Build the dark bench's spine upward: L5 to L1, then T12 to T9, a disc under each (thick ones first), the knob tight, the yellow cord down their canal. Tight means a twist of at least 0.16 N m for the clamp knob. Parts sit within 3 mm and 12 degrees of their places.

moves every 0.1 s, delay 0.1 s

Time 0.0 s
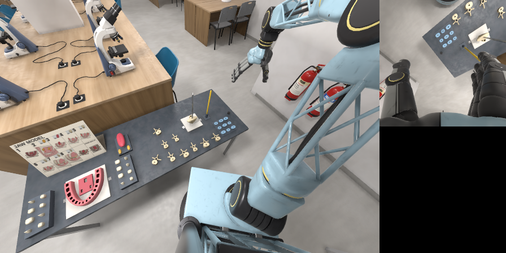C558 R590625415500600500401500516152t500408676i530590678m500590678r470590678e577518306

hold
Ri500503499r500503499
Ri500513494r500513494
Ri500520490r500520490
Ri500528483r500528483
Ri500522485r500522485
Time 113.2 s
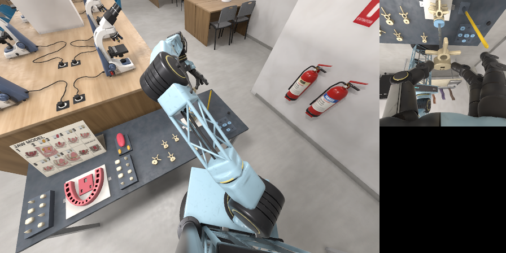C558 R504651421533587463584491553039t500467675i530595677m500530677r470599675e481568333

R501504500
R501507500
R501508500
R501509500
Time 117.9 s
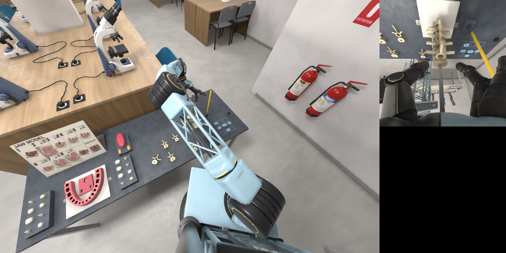C558 R502688431533586462585490552064t500455676i530624657m500543678r470624657e483594349

R529498543501511502500
R538506538502513502500e547529537
R544513528502515503500e545525531
R548518521502516502500
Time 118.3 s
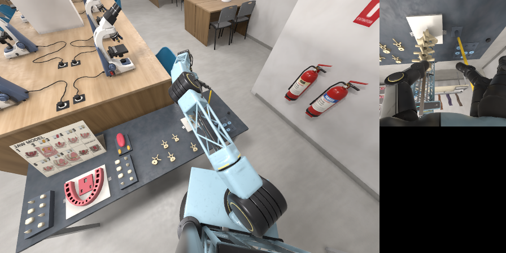C558 R514688448525588459592491537064t500455676i530625657m500543678r470625657e502605364

R550521514502517502500
R550524509502517502500
R549526503501516501500
R548527497501516501500
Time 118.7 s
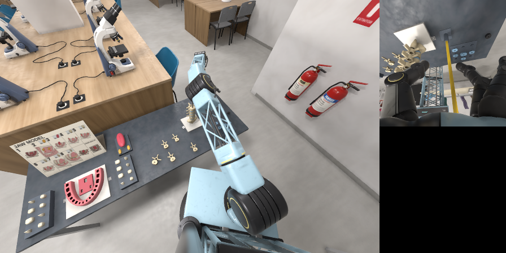C558 R537699454511589455599493510064t500455676i530625657m500543678r470625657e519612372

R546527491500516501500e521504506
R545526487500516501500e517503504
R542527482500515501500
R539526477499514501500
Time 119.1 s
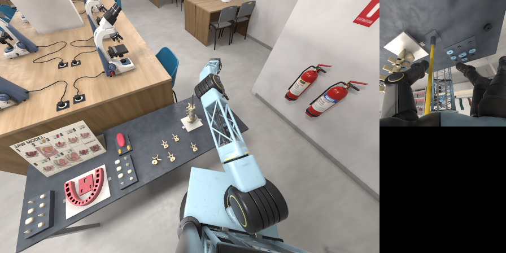C558 R554710449500589454599494489064t500455676i530625657m500543678r470625657e527613374

R536524473499514501500
R534523470499514501500
R531524466498513501500e505498500
R529525462498513501500
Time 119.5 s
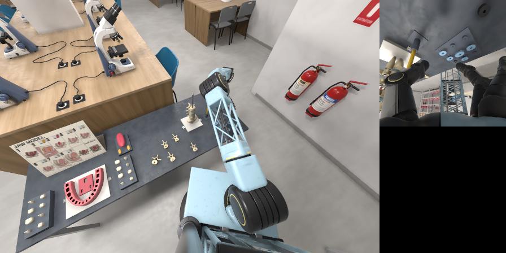C558 R571722435487587453594496466064t500455676i530625657m500543678r470625657e531611375

R525526459498512501500
R520524458498511501500
R514520463499509500500
R509516472499506500500
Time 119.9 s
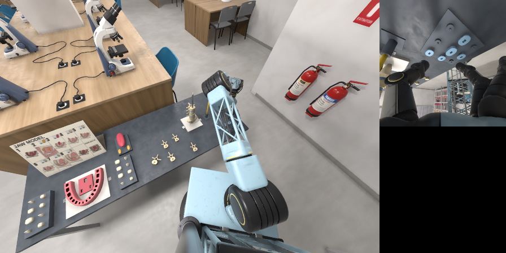C558 R580732418477586455587497451064t500455676i530625657m500543678r470625657e534609375

R505512483499504500500
R503510491e499506501
Re498505501
R500501499
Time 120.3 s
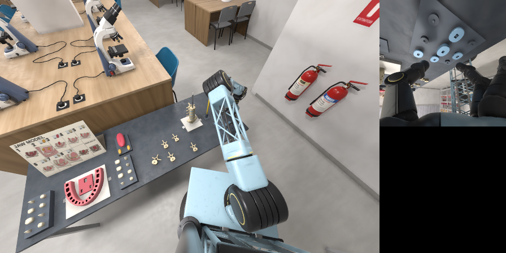C558 R581737413475586455585497447064t500455676i530625657m500543678r470625657e534610376

R500499500500500500500
hold
R500500500
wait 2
R500504500t500503500m500497500
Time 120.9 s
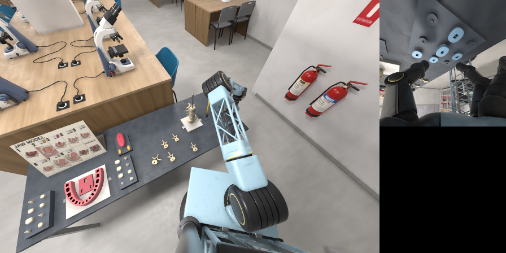C558 R581737413475586455585497447064t500455676i530625657m500543678r470625657e534610376

R500509500t500507500m500493500
R501514500t500505500m500490500
R501516500t500505500m500495500
R500517500t500505500m500495500
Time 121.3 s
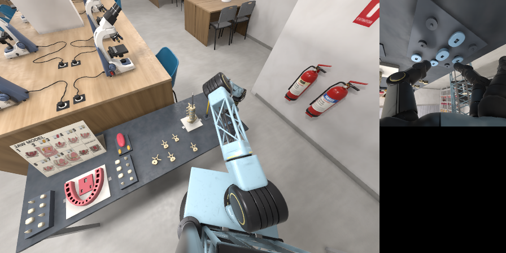C558 R581743413475585454585497447051t500461676i530625657m500535678r470625657e535614376

R500516500
R500512500t500502500i500500501m500497500r500499501
R499507500t500506499i500496504m500490498r500495504e497507500
Rt500501500i500500501m500499500r500500501
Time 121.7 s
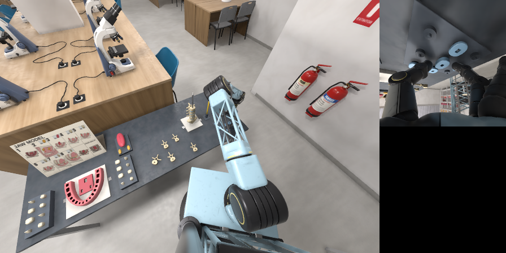C558 R581747413475585454585497447040t500465675i530623658m500528677r470622659e536618377

Rt500501500m500502500r500501499
R501500500m500505501
hold
R500500500
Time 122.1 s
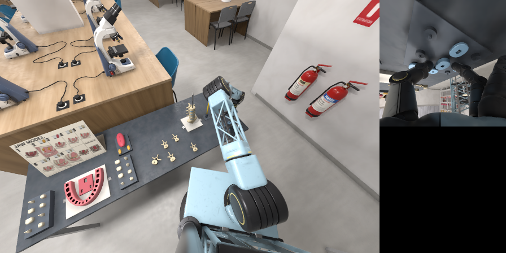C558 R581747413475586455585497447043t500465676i530623658m500532678r470624657e535618377

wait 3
R500500501t500503500m500497500
Rt500506500m500493500
R500500501t500509500m500490500
Rt500511500m500489500
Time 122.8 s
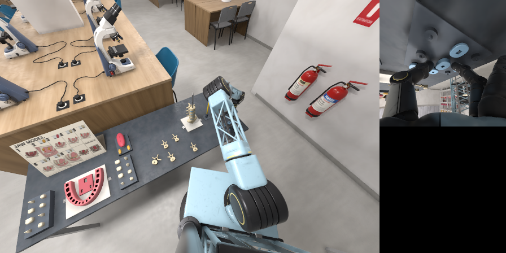C558 R581748414475586455585497447033t500470675i530623658m500527678r470624657e536618377

Rt500501500m500498500
Rt500504499i500499501m500491497r500497503
R500497500t500509496i500495504m500484493r500493506
R500492500t500512495i500491507m500480492
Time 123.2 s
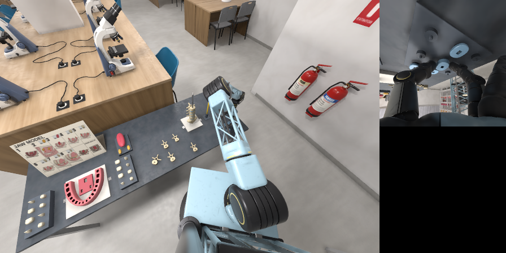C558 R581747414475586455585497447026t500473675i530622660m500523677r470622659e536618377

R500484500t500512496i500492507m500482494r500492506
R500477500t500513496i500492506m500482494r500492506
R500473499i500492505r500492506
R500474499i500492505r500492505
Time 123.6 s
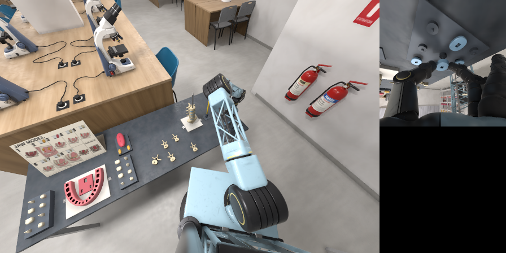C558 R581738414475586455585497447025t500474675i530611668m500522677r470612667e534611376

R500481500i500492505r500492505
R500489501i500492505r500492505
R500496500i500493504r500492505
Re497503500
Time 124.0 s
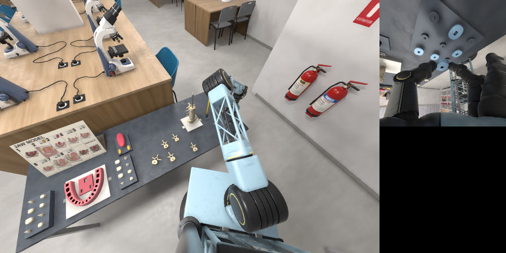C558 R581733414475586455585497447025t500474675i530601674m500522677r470603673e534607375

hold
R500500500i500498501
hold
hold
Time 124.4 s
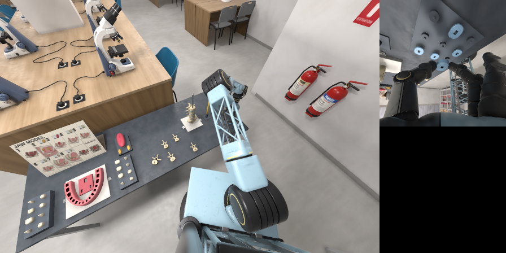C558 R581733414475586455585497447025t500474675i530599675m500522677r470599675e533608375

R493491499
R486481498500501500500
R479470497501502500500
R475465496501502499500
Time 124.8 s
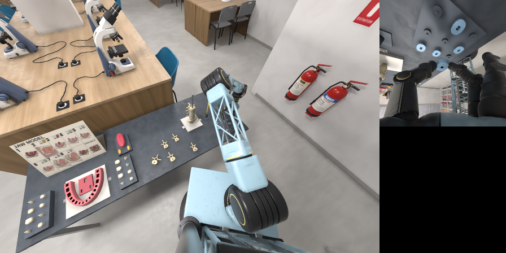C558 R576725413474586456584497446025t500474675i530599675m500522677r470599675e529601373

R471460495501502499500e472466483
R469458495501502499500e472466481
R467456496501502500500e475465479
R467455498501502500500
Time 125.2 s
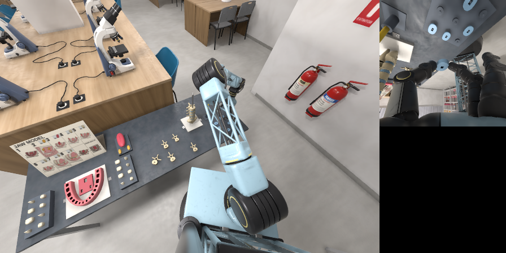C558 R563707411474587459582497443025t500474675i530599675m500522677r470599675e517585364

R467456500500502499500
R468456502500502499500
R469456503500502500500e484474479
R470456504500503501500e486477480
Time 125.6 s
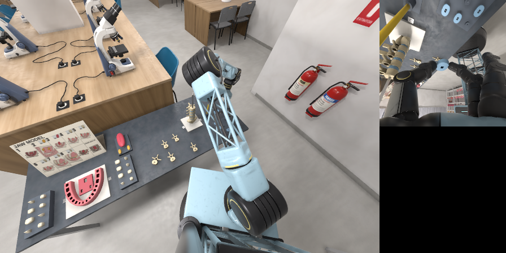C558 R550690411474588461580497441025t500474675i530598675m500522677r470599675e509571354

R468458507500503501500
R467460510499503501500
R467459511499503501500
R468458513499504501500e494486487
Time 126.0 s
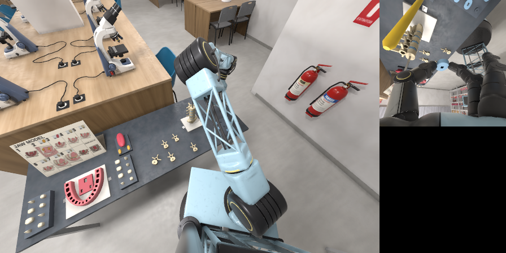C558 R536672415472588462577497437025t500474675i530598675m500522677r470599675e505563346

R468460513499504501500e495490490
R465464514499504502500e496493492
R461471513499504502500e495496494
R460478509498503502500e494498495
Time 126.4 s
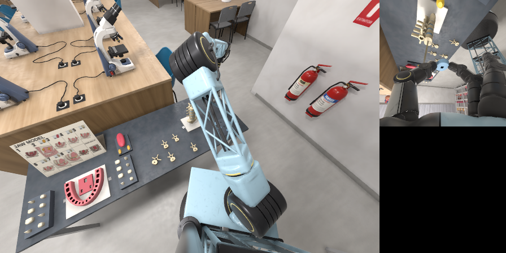C558 R521655420469588463573497432025t500474675i530598675m500522677r470599675e502559342

R466491503e493500496
R477503499500501502500e493502497
R488506498
R494504498500500501500
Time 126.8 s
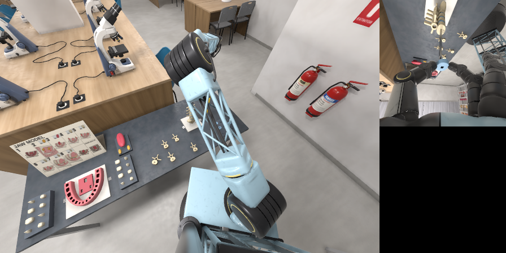C558 R508653421467587463572498431025t500474675i530598675m500522677r470599675e499559340

R498502499
hold
hold
hold
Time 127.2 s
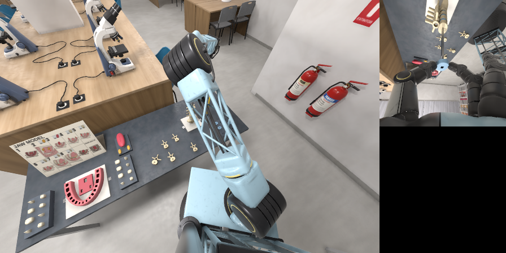C558 R507653421467586463572498431025t500474675i530598675m500522677r470599675e499559340

hold
R500502499500501500500
R500504499
R500507499500501501500
R501509499
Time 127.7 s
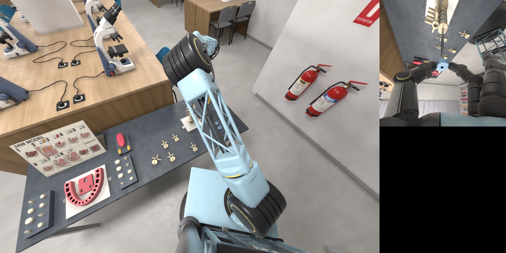C558 R507656421465586463571498430025t500474675i530598675m500522677r470599675e499560341

R501509499
R500509500
R500509500
R501508500
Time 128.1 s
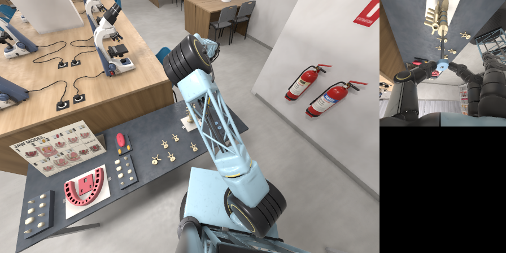C558 R507660420465586463571498430025t500474675i530598675m500522677r470599675e499561342

R501505500
R501503500
hold
hold
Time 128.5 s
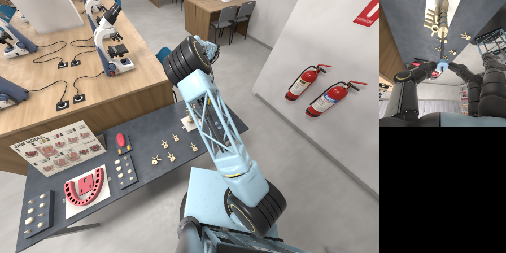C558 R507661420465586463571498430025t500474675i530598675m500522677r470599675e499562342

hold
R501506501
R501513501500500499500
R501522500e494512505
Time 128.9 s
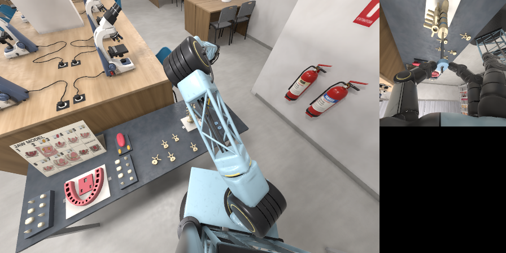C558 R507664421466586463571498430025t500474675i530598675m500522677r470599675e498563343

R501529500e493515507
R501535500501499500500e495517509
R501537500e496517509
R501538500e496519510
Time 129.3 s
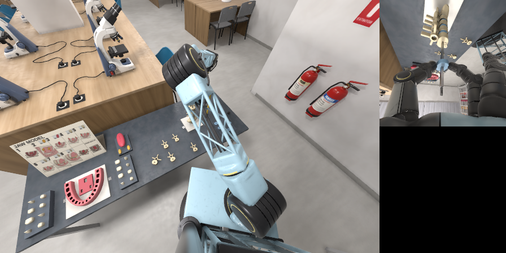C558 R507678420466586463572498431025t500474675i530598675m500522677r470599675e496570346

R502536500
R502530500
R502522500
R502514500
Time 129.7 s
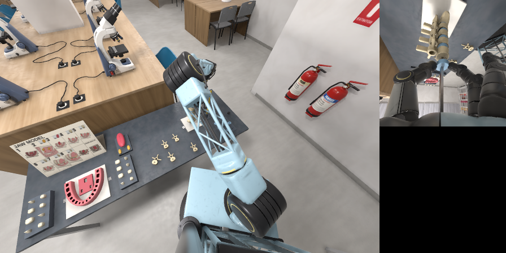C558 R507691420466586463572498431025t500474675i530598675m500522677r470599675e495577350

R502508501
R501504501
hold
R502500500
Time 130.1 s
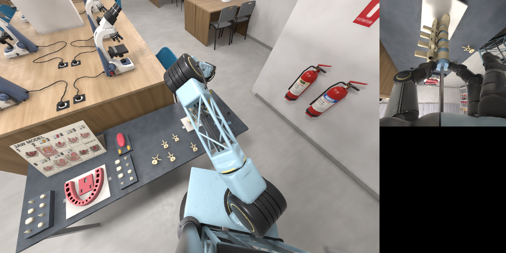C558 R507693421466586463572498430025t500474675i530598675m500522677r470599675e495578351

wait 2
R501499500t500510497i500499500m500487496
Rt500503499m500495499
Rt500499500i500501500m500501500
Ri500501500
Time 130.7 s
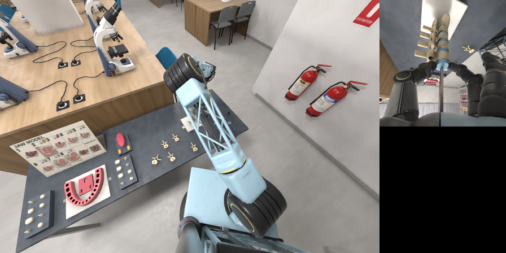C558 R507693420466587463572498430027t500473676i530598675m500523678r470599675e495578350

R501499500t500499500
Rm500501500
Rt500497500m500503500
Rt500493500i500508495m500508500r500508495
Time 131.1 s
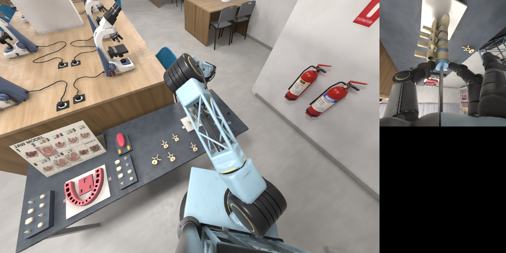C558 R508693420466587463572498430030t500471676i530599675m500525678r470599675e495578350

Rt500488500i500514491m500511500r500515491
Rt500491500i500520487m500510500r500516490
Rt500495500i500516489r500513490
Ri500512491r500507494
